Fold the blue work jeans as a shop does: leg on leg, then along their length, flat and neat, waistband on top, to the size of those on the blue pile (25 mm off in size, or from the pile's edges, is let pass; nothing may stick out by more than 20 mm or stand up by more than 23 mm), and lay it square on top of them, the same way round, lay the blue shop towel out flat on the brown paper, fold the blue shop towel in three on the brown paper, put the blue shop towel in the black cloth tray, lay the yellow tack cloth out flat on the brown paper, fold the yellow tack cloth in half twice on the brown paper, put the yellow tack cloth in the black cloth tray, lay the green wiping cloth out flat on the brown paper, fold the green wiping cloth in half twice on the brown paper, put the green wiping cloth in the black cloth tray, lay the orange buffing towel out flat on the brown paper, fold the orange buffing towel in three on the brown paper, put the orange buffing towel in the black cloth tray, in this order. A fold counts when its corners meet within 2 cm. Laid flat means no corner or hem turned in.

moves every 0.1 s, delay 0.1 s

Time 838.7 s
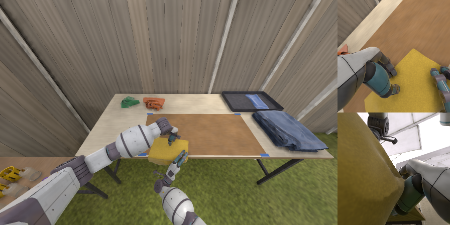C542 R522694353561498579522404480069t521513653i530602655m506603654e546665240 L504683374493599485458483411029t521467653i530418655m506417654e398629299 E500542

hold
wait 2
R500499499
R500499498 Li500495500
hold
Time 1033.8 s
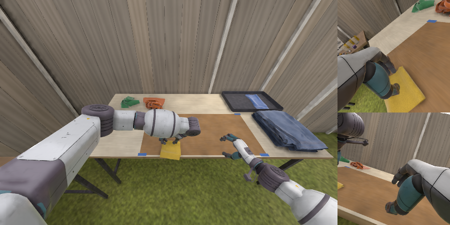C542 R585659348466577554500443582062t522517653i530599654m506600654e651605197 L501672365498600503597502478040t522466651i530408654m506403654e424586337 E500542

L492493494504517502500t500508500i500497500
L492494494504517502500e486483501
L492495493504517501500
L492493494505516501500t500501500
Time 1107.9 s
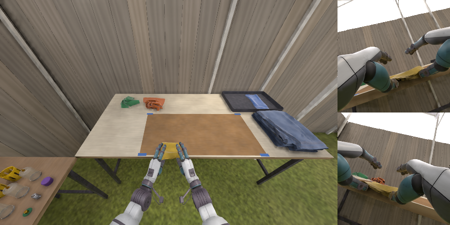C542 R514686343462552576500417556087t522548654i533652643m506658648e568656182 L490686343540551576499583444078t521453653i531356647m506352652e421657187 E500542

Li499513505m500514504
Li499513504m500514503
Lt500499500i499514504m500514503
Lt500498500i500511503m500514502
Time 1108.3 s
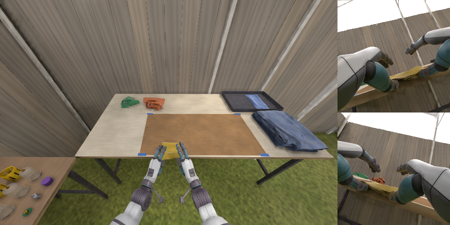C542 R514686343462552576500417556087t522548654i533652643m506658648e568656182 L490686343540551576499583444061t521453653i530373653m505369657e421657187 E500542

Lt500497499i500510502m500513501
Lt500498499m500510500
Lm500507499
Li500503500m500505499
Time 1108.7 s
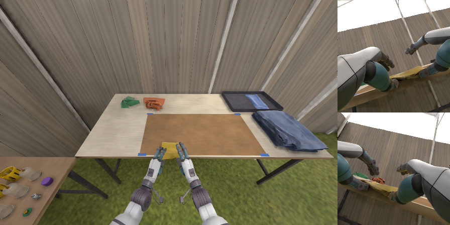C542 R514686342462552576500417556087t522548654i533652643m506658648e568656182 L490686343540551576499583444045t522450652i530384656m505384658e421657187 E500542

Lm500504498
Li500502499m500504498
Li500514501m500514499
Lt500501500i501511501m499507502
Li502511501m499509501
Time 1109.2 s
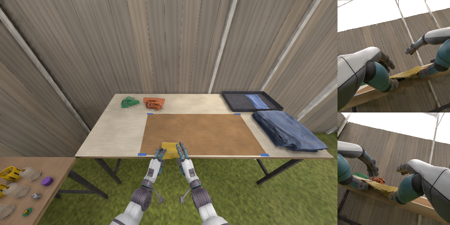C542 R514686343462552576500417556087t522548654i533652643m506658648e568656182 L490686343540551576499583444035t522450652i530393656m505396656e421657187 E500542

Li501512500m499510500
Li500511500m500511499
Lt500500501i500511500m500510499
Li500510499m501510499
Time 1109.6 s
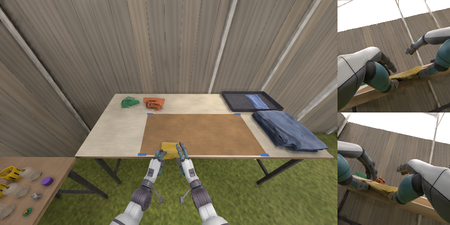C542 R514686342462552576500417556087t522548654i533652643m506658648e568656182 L490686343540551576499583444023t522451652i531408657m504407656e421657187 E500542

Lt500501501i500510499m501510499
Li499510499m501510499
Li499509499m500510498
Li499510498m500510498
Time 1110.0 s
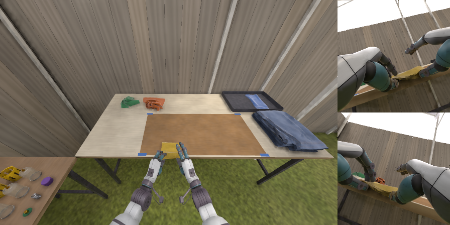C542 R514686343462552576500417556087t522548654i533652643m506658648e568656182 L490686343540551576499583444012t522452653i531420656m505419655e421657187 E500542

Li499510498m500510498
Li500510498m501510498
Li500509498m501510497
R500501499 Lt500498500i500498501m500499501
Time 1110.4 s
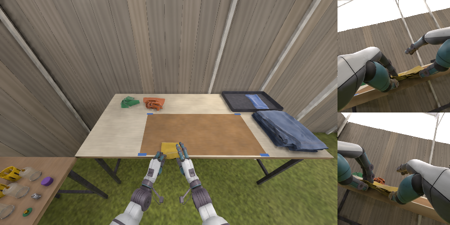C542 R514686343462552577500417556087t522548654i533652643m506658648e568656182 L490686343540551576499583444002t521453654i530431654m506431653e421657187 E500542

R500504496 L500500500t500494499i500500501m500501501
R500508493 Lt500498499i500501501m500497502
R500510492 Li500504500
R500511493 Li499505500
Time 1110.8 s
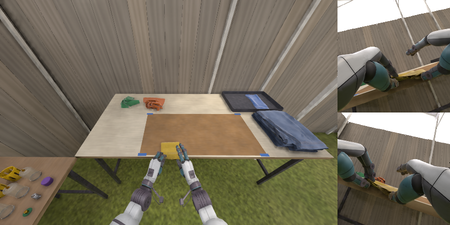C542 R514688340462552576500417556087t522548654i533652643m506658648e567656180 L490686343540551576499583444002t521453654i530431655m506430655e421657187 E500542

R500511494 L500500500i499505500
R500509496 Li500506500
R500505498 Lt501497499i500503498m500501499
R500502499 Lt502486496i500509496m500505498
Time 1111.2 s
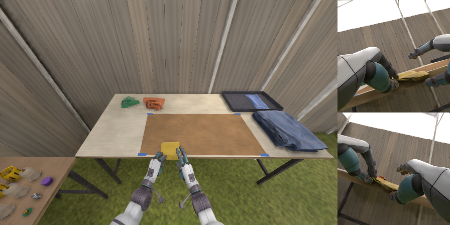C542 R514692338462552577500417556087t522548654i533652643m506658648e566655179 L490686343540551576499583444003t521455654i530434656m506429655e421657187 E500542

Lt503476492i499515493m500508497
Lt503472489i499518492m500509496
hold
hold
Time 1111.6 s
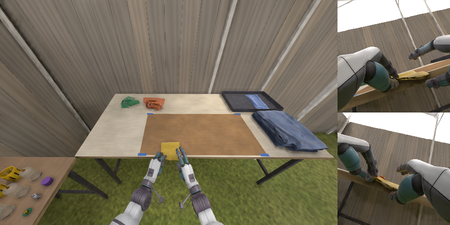C542 R514693338462552577500417556087t522548654i533652643m506658648e566655179 L490686343540551576499583444000t521451653i531434655m505431654e420657187 E500542

Lt503475490
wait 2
R500502504
R500504508
R500503510
R500501510
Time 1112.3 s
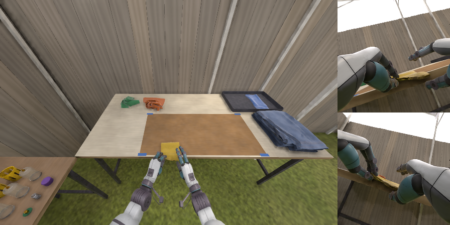C542 R514694340462552577500417556087t522548654i533652643m506658648e566656180 L490686343540551576499583444000t521451653i532434655m505432654e420657187 E500542

R500499508
R500495505
R500491503
R500490501
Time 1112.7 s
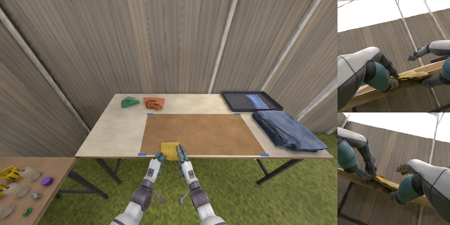C542 R514693343462552576500417556087t522548654i533652643m506658648e566657183 L490686343540551576499583444000t521451653i532434655m505432654e420657187 E500542

R500490499
R500489498
R500489498
R500490498
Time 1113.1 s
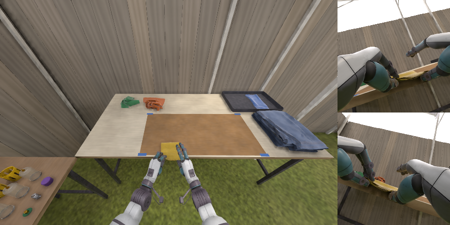C542 R514688343462552576500417556087t522548654i533652643m506658648e568657182 L490686343540551576499583444000t521451653i532434655m505432654e420657187 E500542

R500495498
hold
hold
hold
hold
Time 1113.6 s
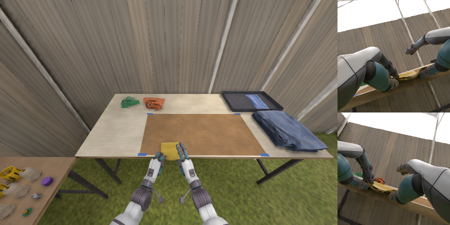C542 R514686342462552577500417556087t522548654i533652643m506658648e568656181 L490686343540551576499583444000t521451653i532434655m505432654e420657187 E500542

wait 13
Ri499490506m500489505
Ri498488507m499486506
Ri498487507m499486506
Ri499487506m499486505
Ri499488505m500486504
